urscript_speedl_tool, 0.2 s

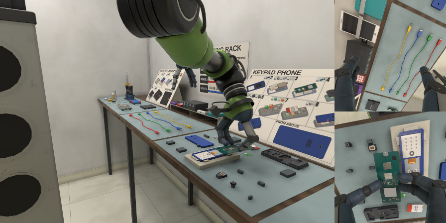R 187 232 548, -4 100 -2, -40 0 92, 31, tips 0 -25 128, 12 24 130, -12 24 130. L 83 93 1048, 0 100 0, -74 0 -68, 126, tips 0 75 145, 12 -74 147, -12 -74 147. Base. Camera 280, 0 21 98, 100 2 0

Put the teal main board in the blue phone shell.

speedl(in_tool([0.026, 0.043, -0.001, 0.03, -0.03, -0.05]), a=5) # right
rq_move(222) # right
set_thumb([0.000, 0.000, 0.000]) # right
set_index([0.000, 0.000, 0.000]) # right
set_middle([0.000, 0.000, 0.000]) # right
speedl(in_tool([0.000, 0.000, 0.000, 0.00, 0.00, 0.00]), a=5) # left
rq_move(0) # left
set_thumb([0.000, 0.000, 0.000]) # left
set_index([0.000, 0.000, 0.000]) # left
set_middle([0.000, 0.000, 0.000]) # left
set_base([0.000, 0.000, 0.00])
